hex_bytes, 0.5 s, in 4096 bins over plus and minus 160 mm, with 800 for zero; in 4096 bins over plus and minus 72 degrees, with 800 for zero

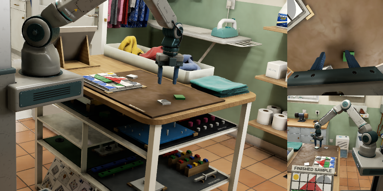R 140 449 1667, -1 100 0, 97 1 25, 57. Base. Camera 523, 3 30 95, 100 -8 0

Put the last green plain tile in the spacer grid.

652A1C9987FD7FE8657B4800800800
